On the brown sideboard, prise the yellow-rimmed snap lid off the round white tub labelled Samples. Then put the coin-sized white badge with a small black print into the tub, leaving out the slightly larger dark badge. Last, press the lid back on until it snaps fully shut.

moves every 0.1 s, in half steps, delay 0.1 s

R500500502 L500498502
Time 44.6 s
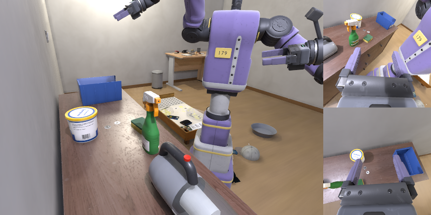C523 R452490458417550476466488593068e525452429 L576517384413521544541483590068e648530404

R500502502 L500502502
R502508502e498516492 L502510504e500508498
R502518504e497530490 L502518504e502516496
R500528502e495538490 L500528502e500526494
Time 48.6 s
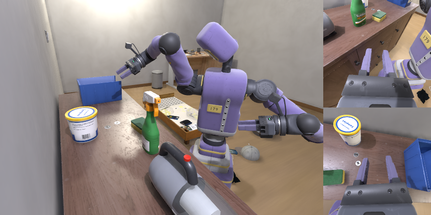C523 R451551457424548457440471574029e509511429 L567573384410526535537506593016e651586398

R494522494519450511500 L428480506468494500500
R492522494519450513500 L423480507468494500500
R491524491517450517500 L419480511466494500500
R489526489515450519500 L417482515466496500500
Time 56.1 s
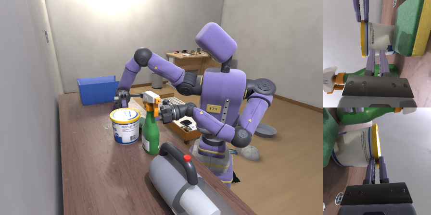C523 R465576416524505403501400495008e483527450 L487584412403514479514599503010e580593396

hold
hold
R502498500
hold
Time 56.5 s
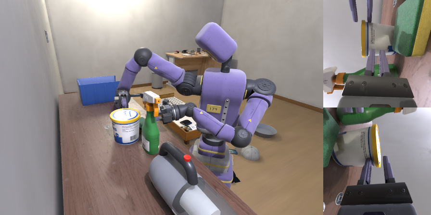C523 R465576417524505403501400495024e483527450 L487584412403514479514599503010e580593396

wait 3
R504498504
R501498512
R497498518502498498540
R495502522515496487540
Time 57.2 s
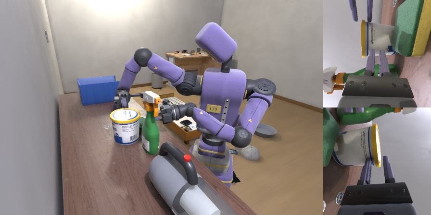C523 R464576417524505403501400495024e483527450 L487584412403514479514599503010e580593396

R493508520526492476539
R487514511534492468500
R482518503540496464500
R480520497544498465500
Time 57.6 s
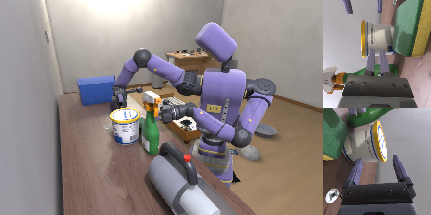C523 R462578421531517406485404477068e482529449 L487584412403514479514599503010e580593396

R480520493544498467500
R481518487546500469500e495514484
R481516485548502471500e497512490
R483512487550502475500e495518482
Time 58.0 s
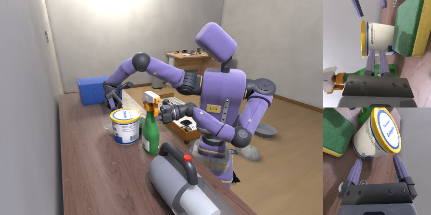C523 R457583419540539417463425446068e482531444 L487584412403514479514599503010e580593396

R485510487551502477500
R489506485551504481500
R493502488553504485500
R497498490555504491500
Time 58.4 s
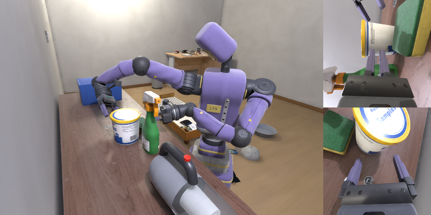C523 R452585416548560437451459423068e482535438 L487584412403514479514599503010e580593396

R500496492552504495500
R506496496544506501500
R508496498534508504500
R506496500518506503500
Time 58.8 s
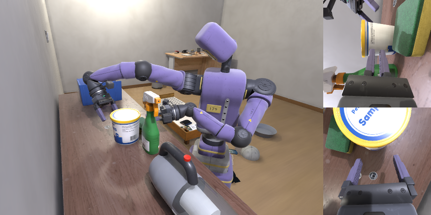C523 R452585414549579463447493416068e484537430 L487584412403514479514599503010e580593396

hold
R504498502500500500500
hold
R506498500 L502498498500500502500
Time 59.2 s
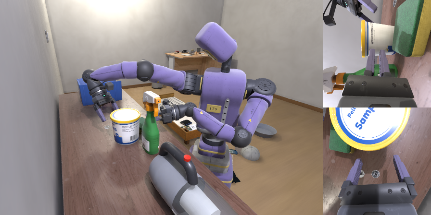C523 R452585413548582468444500417068e485537428 L487584412403514479514599503010e580593396

R514500497 L495494492497500514500
R522500493e511492489 L487490483495500524500
R525498491e511490491 L485488479494500528500e506534532
R524498493 L485488481494500528500e503540544
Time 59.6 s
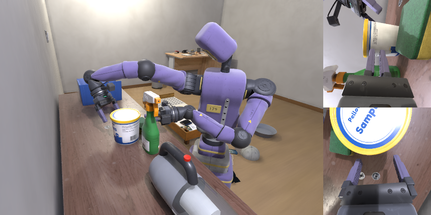C523 R454585412548582468444500417068e487535427 L485583410402505479505600501010e581595398

R522498493 L485494487495500518500e494524534
R518498493 L486498493e489506519
R516498495 L490498499
R514498499 L494498500
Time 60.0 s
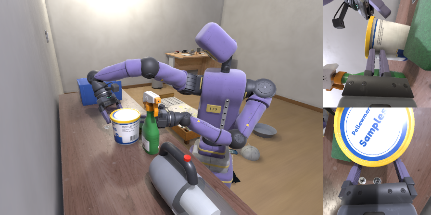C523 R458585410548582468444500417068e491533424 L481582407403491479491600498010e580600404

R514498501 L494498500
R516498501 L490498497500500500516
hold
R504498502500500500500 L504498502
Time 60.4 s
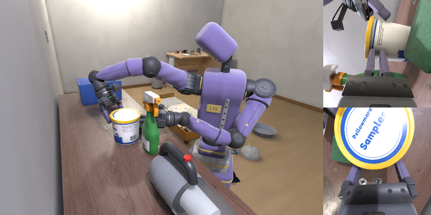C523 R458585410546583467443499418068e492532423 L481582407403491479492600498010e580600405

hold
L500498502500500500486
hold
hold
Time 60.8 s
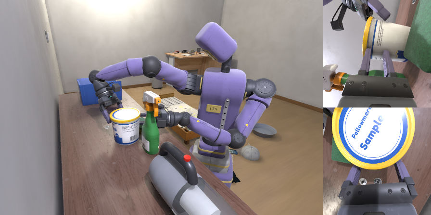C523 R458585410545583467442499418068e492532423 L481582407403491479492600498025e580600405

hold
L506498502
L512498503
L514498503
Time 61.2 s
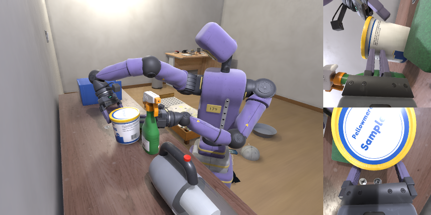C523 R458585410546583467443499418068e492532423 L481582407403492479492600498010e580601405

L512498503
hold
hold
hold
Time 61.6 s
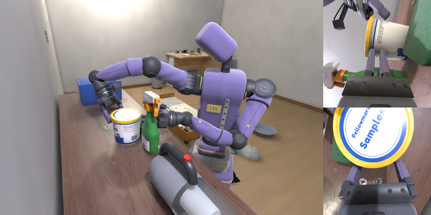C523 R459585410546583467443499418068e492532423 L483582407403492479492600498010e582601404

R506500500500496498500 L498496498
R508500500500494496500 L494496494500500502500
R508500500 L492496496
R510500501 L494498500
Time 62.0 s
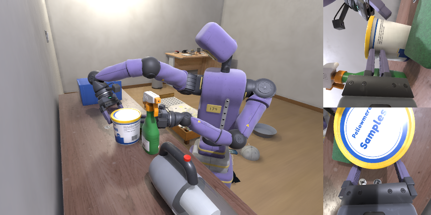C523 R459585410548582468445500416068e491533423 L482581406403491479491600498010e581601405

R512500501 L494498500
R514500501 L492498498
hold
R504498502500500500500 L502498502
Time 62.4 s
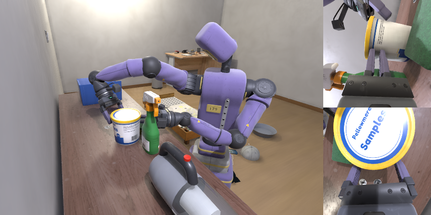C523 R459585410547582468444499417068e492532423 L481582406403491479491600498010e581601405

hold
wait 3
L502498500
R508498500 L500498500
L498498500
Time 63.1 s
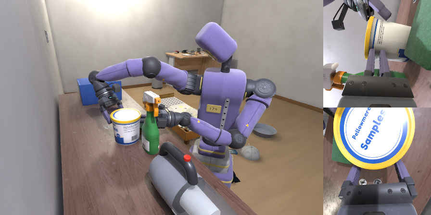C523 R459585410547582467444499417068e492532423 L481582406403491479491600498010e581601405

L496498500
R508500502
R510500503
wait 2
R512500503
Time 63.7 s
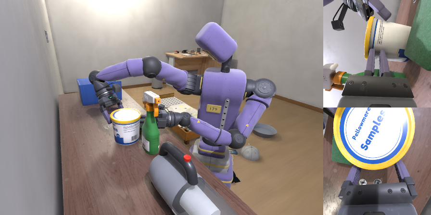C523 R459585409546582467443499418068e492532422 L481582406403491479491600498010e580601405

R514500501
R514498501
R514498501
R516500501
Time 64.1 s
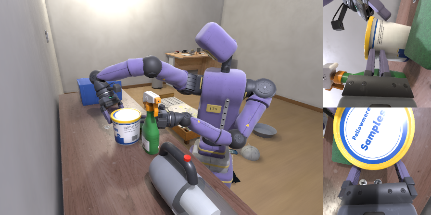C523 R459585409546583467443499418068e493532422 L481582406403491479491600498010e581601405

R516500501
hold
hold
L492498500500500500516
hold
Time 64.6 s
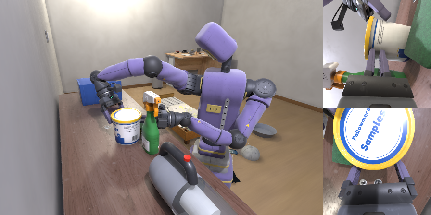C523 R460585409545583467442499418068e493531422 L482582406403491479491600498010e581601405

hold
R502500502500500500500 L500504500500500500491
L500504500
L500498502500500500500
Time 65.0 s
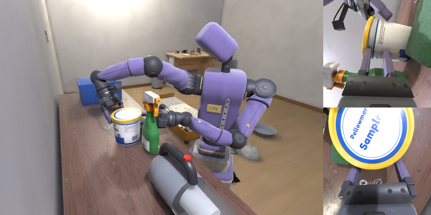C523 R459585409544583466442498419068e493532422 L482581406403491479491600498026e581601405

hold
hold
L504498500
hold
hold
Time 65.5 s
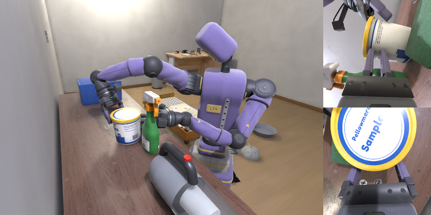C523 R459585409545583466442498419068e493531422 L482581406403491479491600498014e581601405

R508498500 L500498500
L498496500
R508498502 L496496500
R510498503 L496496500500500502513
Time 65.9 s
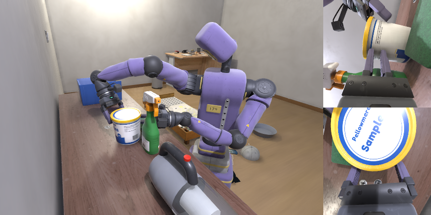C523 R460585409544583466442498419068e493531421 L482581406403491479491600498014e581601405

L496496500
hold
hold
hold
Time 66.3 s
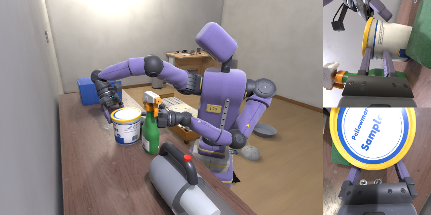C523 R460585409543583466441497419068e494531421 L482581406403491479491600498026e581601405

hold
R506500502 L498502500500500500491
R502500502 L504504500
R498498504502494494500 L516504503
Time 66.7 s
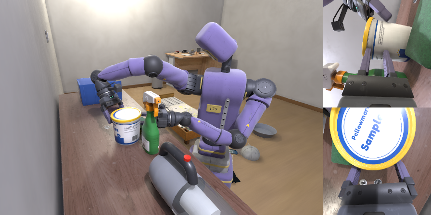C523 R459585409544583466442498419068e493531422 L482581406402491480491600498026e581601405

R492496507502494492500 L526496506500500500503
R485494511500508496500 L520484505500498494500
R481492513498526498500 L508474504503498486500
R475492516494542496500 L502470502503500482500
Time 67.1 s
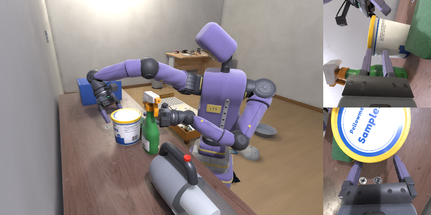C523 R456584411546582465439501421068e490533424 L485580407402495479495600499023e583601403

R471494520490552493500 L500470500503500482500e478454469
R471498520489554491500 L494482500e481466481
R473500520487552491472 L490492499e486484497
R473502520484554493500 L492496500500500500500
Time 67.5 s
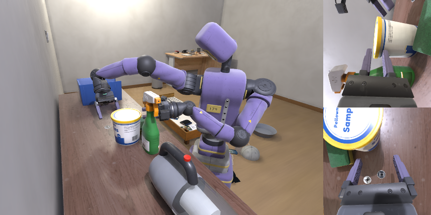C523 R449584415533576444414501450068e487532429 L483575406402505479505600501023e579593397

R475504522484554495500e495490522 L496498500500500500478
R477504523486554497500e497488520
R477504523486554499500
R479504523488554501500
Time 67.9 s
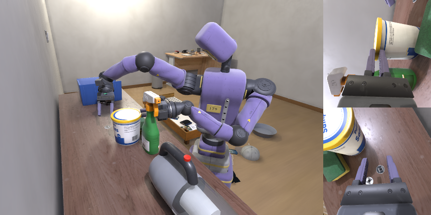C523 R443585419508567426401501489040e486529434 L482575406402505479505600501009e578592398

R482506525490554501500
R486506525492554502500
R488504525496554502500
R492504528500556500500 L504494502
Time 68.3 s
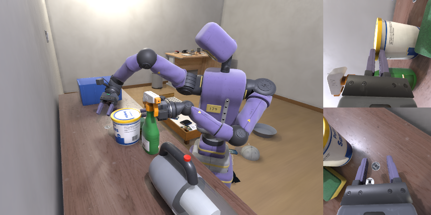C523 R438587424476561425405501531040e488526435 L482575406402505479505600501008e578592398

R498506528504556498500 L504486502
R506506526510554495500 L506470502500502500500
R515504525515552489500e541486460 L512460507500508500500
R523504521517548483500 L537470518500524500500
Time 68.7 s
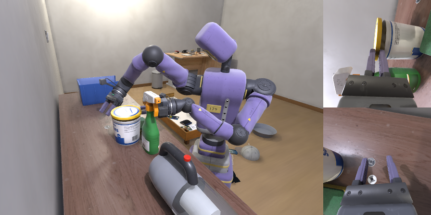C523 R438588430449566444426500568040e494523429 L483571406402505480505600501008e577591397

R529504520517546479500 L564486530498540500500
R535506516520544473500 L578504537500548500500
R537508512518542467500 L576516537500548500500e580474445
R533514510516542467500 L562518530500540500500e565468456
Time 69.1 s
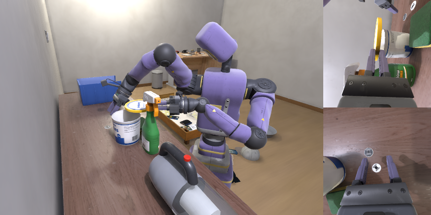C523 R445590434448581473454501589040e505520420 L496569413401505509505600499008e588588387

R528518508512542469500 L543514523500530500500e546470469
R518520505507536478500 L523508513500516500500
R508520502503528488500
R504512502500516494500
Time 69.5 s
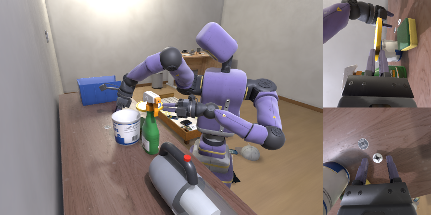C523 R449594435460591493482500598040e510523414 L504572416404505527505600498008e598583380

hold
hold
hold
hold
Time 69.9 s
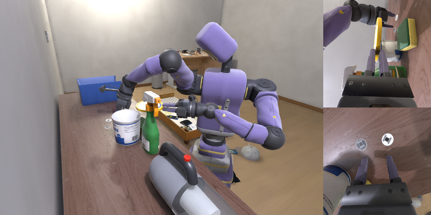C523 R449595435461592495486500599040e510525413 L504572416404505527505600498008e598583380

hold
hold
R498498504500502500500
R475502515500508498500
